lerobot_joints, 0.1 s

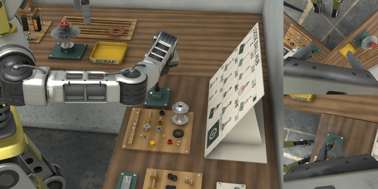R joints 86 24 -92 75 -74 62 -40, 533 -13 101, 4 48 -88, 100 -8 0, 23. L joints 131 39 -94 114 128 -97 76, 319 121 324, 0 0 -100, 0 100 0, 110. Torso joints 433. Base. Camera 1 -1300 1046, 28 75 -60, 93 -36 -3
{"right_j1.pos": 85.9, "right_j2.pos": 23.7, "right_j3.pos": -92.2, "right_j4.pos": 74.6, "right_j5.pos": -74.5, "right_j6.pos": 62.1, "right_j7.pos": -39.9, "right_grip.pos": 21, "left_j1.pos": 130.8, "left_j2.pos": 39.0, "left_j3.pos": -94.3, "left_j4.pos": 114.0, "left_j5.pos": 127.8, "left_j6.pos": -96.7, "left_j7.pos": 76.1, "left_grip.pos": 100, "t1.pos": 432.9, "forward.pos": 0.0, "left.pos": 0.0, "turn_left.pos": 0.0}

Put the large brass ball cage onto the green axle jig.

{"right_j1.pos": 83.0, "right_j2.pos": 23.2, "right_j3.pos": -93.1, "right_j4.pos": 73.4, "right_j5.pos": -75.9, "right_j6.pos": 59.6, "right_j7.pos": -41.2, "right_grip.pos": 18, "left_j1.pos": 130.8, "left_j2.pos": 39.0, "left_j3.pos": -94.3, "left_j4.pos": 114.0, "left_j5.pos": 127.8, "left_j6.pos": -96.6, "left_j7.pos": 76.1, "left_grip.pos": 100, "t1.pos": 433.0, "forward.pos": 0.0, "left.pos": 0.0, "turn_left.pos": 0.0}
